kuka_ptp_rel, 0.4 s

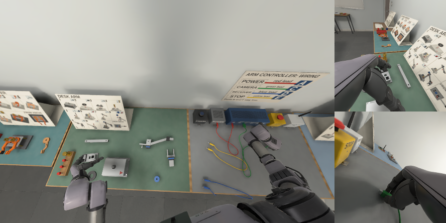R joints -16 42 58 -1 -81 132, 113 -759 824, -20 -27 -94, -65 -68 34, 5, tips 14 36 124, 21 55 126, 5 56 125, -11 40 62, -27 37 56. L joints -28 19 132 -13 -70 103, 367 370 993, 54 -29 -79, -28 -95 15, 96, tips 15 12 123, 26 -105 124, 5 -106 125, -16 -106 122, -40 -102 103. Torso joints 565. Base. Head -18 65. Camera 218 -19 1656, 40 -13 -91, -31 -95 0

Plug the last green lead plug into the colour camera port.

R: PTP_REL {A1 -5.60, A2 4.25, A3 8.73, A4 5.53, A5 -4.51, A6 1.71}
R: GRIP(0.0)
R: SET_ring({ring_x -0.1, ring_y 0.5, ring_z -2.9})
R: SET_little({little_x -0.1, little_y 0.5, little_z -2.6})
L: PTP_REL {A1 -0.02, A2 0.21, A3 -0.01, A4 0.07, A5 0.00, A6 0.15}
